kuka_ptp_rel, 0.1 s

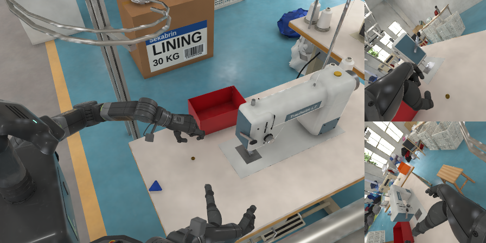R joints 51 50 -12 141 -132 90 -41, 474 -194 1080, 61 76 -24, 66 -65 -39, 96, tips 15 -12 123, 21 106 124, 4 106 125, -13 107 122, -28 104 102. L joints 46 46 -37 117 43 -63 19, 540 165 858, 29 -9 -95, -82 49 -30, 22, tips 17 -21 107, 17 -72 108, 6 -43 74, -10 -40 66, -21 -39 60. Torso joints 204. Camera 276 -457 1726, 23 63 -75, 91 -41 -6

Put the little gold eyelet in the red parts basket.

L: PTP_REL {A1 1.49, A2 -1.09, A3 -1.21, A4 -1.96, A5 1.90, A6 -2.64, A7 -0.85}
L: GRIP(21.8)
